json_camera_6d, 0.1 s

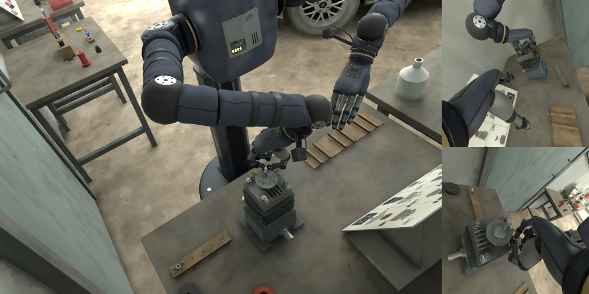R 125 54 860, 16 66 73, -95 -11 30, 6, tips 17 32 106, 20 62 109, 7 45 70, -10 41 62, -22 41 56. L 316 -96 894, 2 75 66, 52 -57 64, 96, tips 15 14 122, 21 -109 123, 4 -109 124, -13 -109 121, -28 -107 100. Base. Camera 894, -16 -66 -74
{"right": {"position": [0.125, 0.054, 0.860], "rotation": [-0.279, 0.744, -0.607, -0.947, -0.108, 0.303], "gripper": 0.006, "thumb": [0.017, 0.032, 0.106], "index": [0.020, 0.062, 0.109], "middle": [0.007, 0.045, 0.070], "ring": [-0.010, 0.041, 0.062], "little": [-0.022, 0.041, 0.056]}, "left": {"position": [0.316, -0.096, 0.894], "rotation": [-0.856, -0.328, 0.400, 0.517, -0.569, 0.639], "gripper": 0.096, "thumb": [0.015, 0.014, 0.122], "index": [0.021, -0.109, 0.123], "middle": [0.004, -0.109, 0.124], "ring": [-0.013, -0.109, 0.121], "little": [-0.028, -0.107, 0.100]}, "base": [0.000, 0.000, 0.000]}

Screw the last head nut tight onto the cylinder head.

{"right": {"position": [0.125, 0.054, 0.860], "rotation": [-0.279, 0.744, -0.607, -0.947, -0.107, 0.304], "gripper": 0.003, "thumb": [0.007, 0.034, 0.106], "index": [0.028, 0.058, 0.108], "middle": [0.007, 0.045, 0.069], "ring": [-0.010, 0.041, 0.062], "little": [-0.022, 0.041, 0.056]}, "left": {"position": [0.316, -0.096, 0.894], "rotation": [-0.855, -0.328, 0.401, 0.517, -0.569, 0.639], "gripper": 0.096, "thumb": [0.015, 0.015, 0.122], "index": [0.021, -0.108, 0.123], "middle": [0.004, -0.109, 0.124], "ring": [-0.013, -0.110, 0.121], "little": [-0.028, -0.107, 0.099]}, "base": [0.000, 0.000, 0.000]}
